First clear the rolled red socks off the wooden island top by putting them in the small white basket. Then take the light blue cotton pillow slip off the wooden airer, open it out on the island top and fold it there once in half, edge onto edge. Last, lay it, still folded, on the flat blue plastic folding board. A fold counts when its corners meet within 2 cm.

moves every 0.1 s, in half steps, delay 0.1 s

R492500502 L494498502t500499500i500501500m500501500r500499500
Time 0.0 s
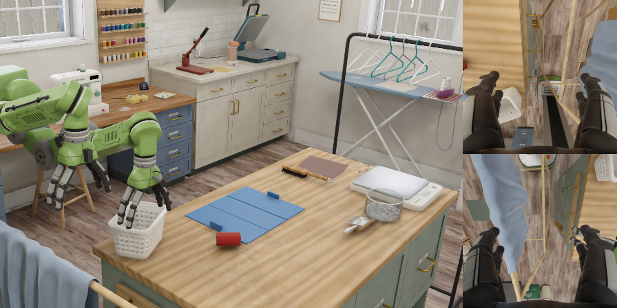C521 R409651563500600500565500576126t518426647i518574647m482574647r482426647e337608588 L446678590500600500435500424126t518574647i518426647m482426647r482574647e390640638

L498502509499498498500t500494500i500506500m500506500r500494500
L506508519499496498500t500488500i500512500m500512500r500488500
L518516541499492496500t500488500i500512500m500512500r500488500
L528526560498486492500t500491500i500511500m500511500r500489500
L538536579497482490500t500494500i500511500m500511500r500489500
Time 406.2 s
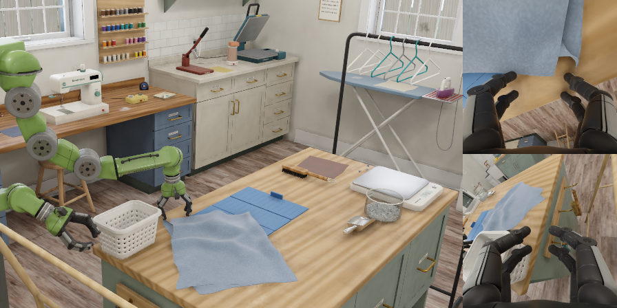C521 R398721625585553499468549419028t519478646i518522647m482522647r482478647e269685612 L456750730507599510404509475076t518546647i518454647m482454647r482546647e377689701

L496482501t500500499
L498476501
L498476499
L498484499
Lt500500501
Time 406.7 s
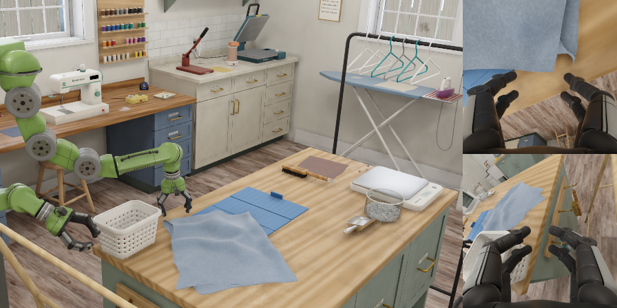C521 R398721625585553499468549419028t519478646i518522647m482522647r482478647e269685612 L456746730507599510404510475076t518546646i518454647m482454647r482546647e377688701

hold
hold
L503498497501502502500t500497500i500503500m500503500r500497500
L509498495501506504500t500496500i500505500m500505500r500495500
L516500491500508506500t500496500m500505500
L519504488498510509500t500495500i500504500m500504500r500496500
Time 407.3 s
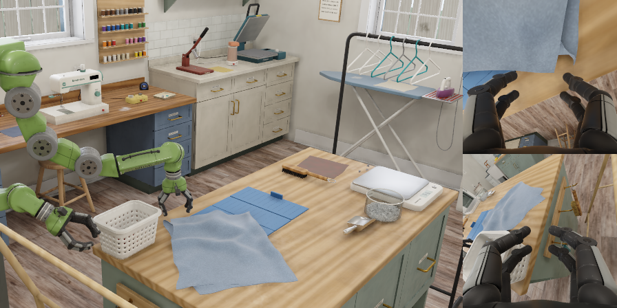C521 R398721625585553499468549419028t519478646i518522647m482522647r482478647e269685612 L457746730505599511403508478070t518543647i518457647m482457647r482543647e381686701

L521504487501510510500t500493499i500510499m500510499r500490499
L520504490500510508500t500499500i500502500m500502500r500498500
L512506492500506506500t501500500
L505510494499504502500
L499512498
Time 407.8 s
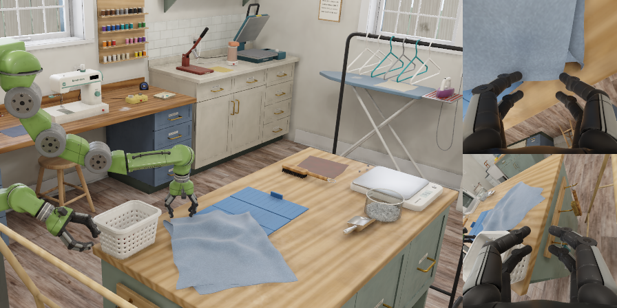C521 R398721625585553499468549419028t519478646i518522647m482522647r482478647e269685612 L462748727498599510401500485061t518539647i518462646m482462646r482538646e388681702

L498512501i500499500
L496512499
L498510499t499500500
hold
L496506499501500502500
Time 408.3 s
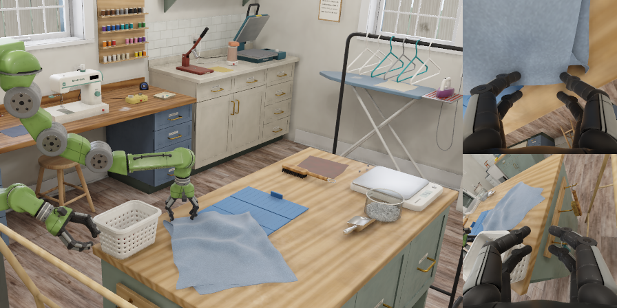C521 R398721625585553499468549419028t519478646i518522647m482522647r482478647e269685612 L463750727499600510401501486061t519539647i518462646m482461647r482539647e389681702

Li500498501
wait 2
L496506499505500503500i500497502
L495506497507500504500
L495504497512500505500i500496502
L494504495516500506500
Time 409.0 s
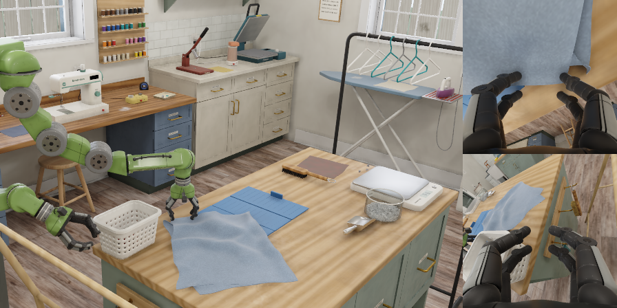C521 R398721625585553499468549419028t519478646i518522647m482522647r482478647e269685612 L463750727499599513401501486061t518539647i518462646m482461647r482539647e389682700

L494506495518500505500i500495501
L495506497518500505500
L495506497516498506500
L494506500512498505500i500495501
L494506500i500494501
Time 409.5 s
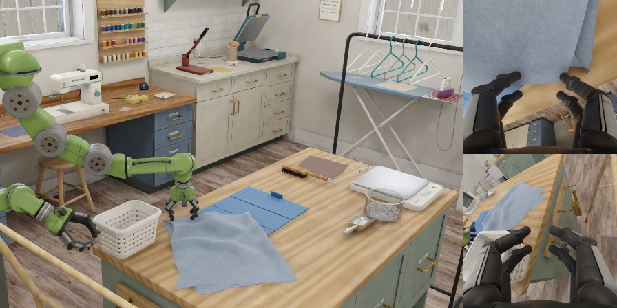C521 R398721625585553499468549419028t519478646i518522647m482522647r482478647e269685612 L463750726497596527401501486061t518539647i518462646m482461647r482539647e389682697

L494506502503500503500
hold
hold
hold
L494506500500500500500
L494506500501500498500
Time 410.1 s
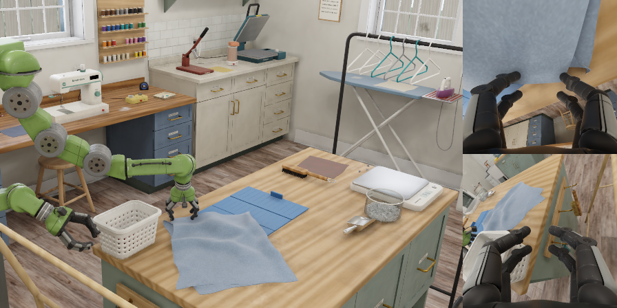C521 R398721625585553499468549419028t519478646i518522647m482522647r482478647e269685612 L463750726497596529401501486062t518539647i518461646m482461647r482539647e388683696

Li500495501
hold
hold
Lt500497500i500501501m500503500r500497500
Lt500495500i500504500m500505500r500495500
Li500505500
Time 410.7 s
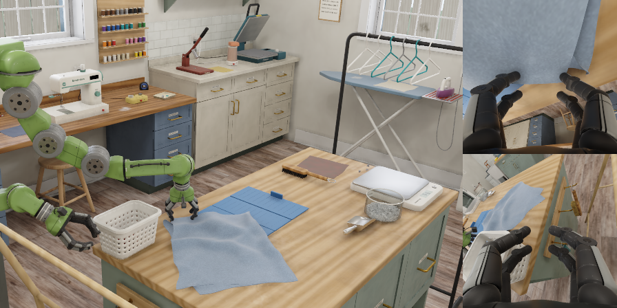C521 R398721625585553499468549419028t519478646i518522647m482522647r482478647e269685612 L462750726499596529401503486061t518538647i518461647m482462647r482538647e387684696

Lt500495500i500505500m500505500r500495500
Lt500495500i500505500m500505500r500495500
Lt500495500m500505500r500495500
Lt500495500i500505500m500505500r500495500
Lt500495500m500505500r500495500
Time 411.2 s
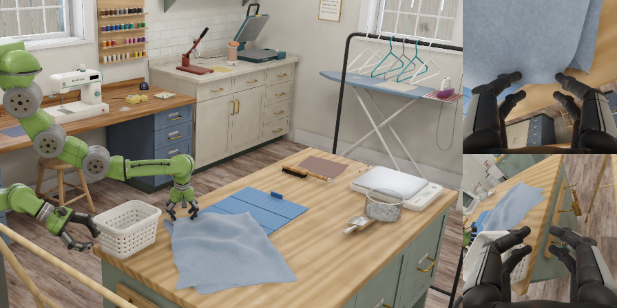C521 R398721625585553499468549419028t519478646i518522647m482522647r482478647e269685612 L463750726499596529401503486051t518531647i518463646m482469647r482531647e387684696

Lt500494500m500505500r500495500
Lt500494500i500505501m500505500r500495500
Lt500494500i500500501m500505500r500495500
Lt500494500m500505500r500495500
Lt500494500m500505500r500495500
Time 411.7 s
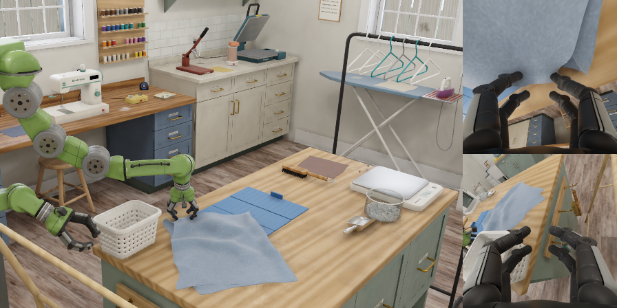C521 R398721625585553499468549419028t519478646i518522647m482522647r482478647e269685612 L463750726499596529401503486042t518522647i518464647m482477647r482524647e387684696

Lt500494500m500505500r500495500
Lt500494500m500505500r500495500
Lt500494500m500505500r500495500
Lt500494500m500505500r500495500
Lt500494499m500505500r500495500
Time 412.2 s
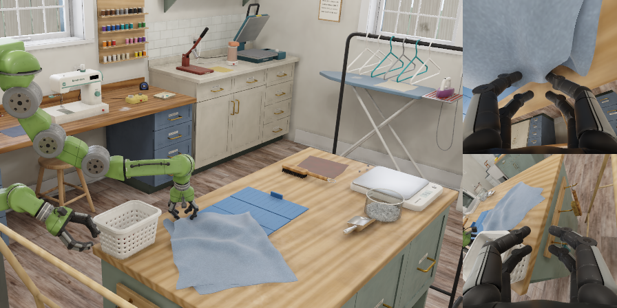C521 R398721625585553499468549419028t519478646i518522647m482522647r482478647e269685612 L463750726499596529401503486035t518514647i518463647m482484647r482517647e387684696

Lt500494499m500505500r500495500
Lt500494500m500505500r500495500
Lm500505500r500495500
Lt500495500m500505500r500495500
Lt500494500m500505500r500495500
